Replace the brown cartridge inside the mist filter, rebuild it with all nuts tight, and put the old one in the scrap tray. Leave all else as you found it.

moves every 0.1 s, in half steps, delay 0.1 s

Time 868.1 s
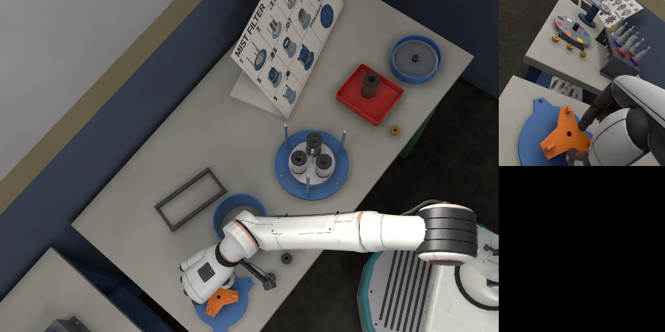C571 R443847281497600498415496447019t521538676i521593678m510563590r485560580l469559572e564744295

R504492501
hold
hold
R502492501
R502486501
R502476501
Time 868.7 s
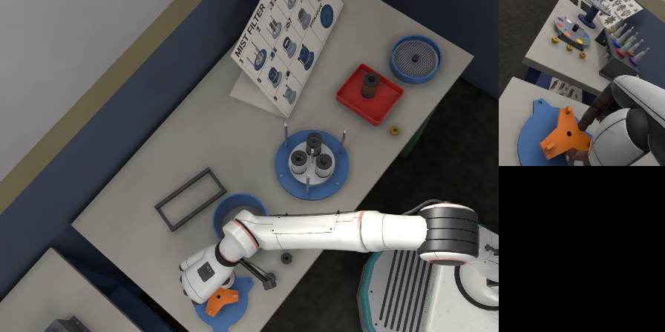C571 R443845281497600498415497447019t521538676i521593678m510564589r486561580l469559572e565744295

R501466502
R501454502
R503446503
R501436502
R501428502
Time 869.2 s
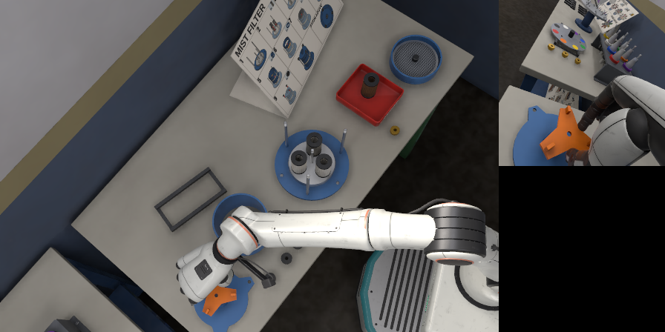C571 R443835282497600498415496447019t521538676i521592678m510564589r486561580l469559572e569741295

R502424501t502517496i503483495
R502426499t501513497i502486496
R507428504500504500500
R514432515500508500500
R528442533500512500500t501515497i502485496
